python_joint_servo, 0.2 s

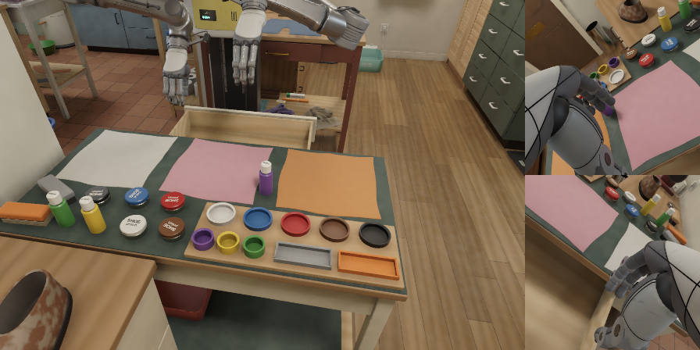R joints 89 42 -84 118 -127 82 -81, 531 -32 878, 0 0 -100, 100 1 0, 48, tips 13 19 134, 25 83 135, 7 83 135, -11 84 131. L joints 60 53 -39 121 53 -99 64, 652 204 1027, -1 0 -100, -100 0 1, 92, tips 10 2 134, 25 -105 135, 6 -106 135, -11 -107 131. Torso joints 650. Base. Camera 1505 383 1376, -77 -12 -63, -15 99 0
right.servo_j([1.545, 0.737, -1.471, 2.052, -2.222, 1.428, -1.413])
right.gripper.move(0.048)
right.move_thumb(0.013, 0.019, 0.134)
right.move_index(0.025, 0.083, 0.135)
right.move_middle(0.007, 0.083, 0.135)
right.move_ring(-0.011, 0.084, 0.131)
left.servo_j([1.044, 0.927, -0.683, 2.108, 0.919, -1.724, 1.122])
left.gripper.move(0.092)
left.move_thumb(0.010, 0.002, 0.134)
left.move_index(0.025, -0.105, 0.135)
left.move_middle(0.006, -0.106, 0.135)
left.move_ring(-0.011, -0.107, 0.131)
torso.move(0.650)
base.move(0.000, 0.000, 0.000)

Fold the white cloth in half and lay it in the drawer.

right.servo_j([1.529, 0.838, -1.480, 1.992, -2.209, 1.326, -1.530])
right.gripper.move(0.050)
right.move_thumb(0.014, 0.018, 0.134)
right.move_index(0.025, 0.084, 0.135)
right.move_middle(0.007, 0.084, 0.135)
left.servo_j([1.063, 0.836, -0.755, 2.043, 0.837, -1.701, 1.136])
left.gripper.move(0.085)
left.move_thumb(0.011, -0.001, 0.134)
left.move_index(0.025, -0.101, 0.135)
left.move_middle(0.006, -0.101, 0.135)
left.move_ring(-0.011, -0.102, 0.131)
